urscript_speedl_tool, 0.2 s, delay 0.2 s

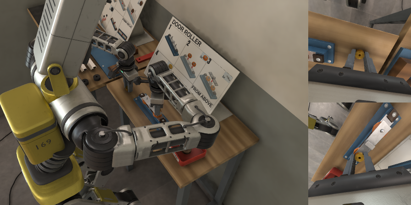R 27 906 778, 0 100 0, 11 0 99, 24. L -104 956 952, 0 100 0, -54 0 84, 24. Base. Camera 970, 1 74 67, 100 -1 0

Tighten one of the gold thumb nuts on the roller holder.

speedl(in_tool([-0.005, 0.002, 0.001, 0.03, 0.03, 2.08]), a=5) # right
rq_move(210) # right
speedl(in_tool([0.000, 0.000, 0.000, 0.00, 0.00, 0.00]), a=5) # left
rq_move(212) # left
set_base([0.000, 0.000, 0.00])
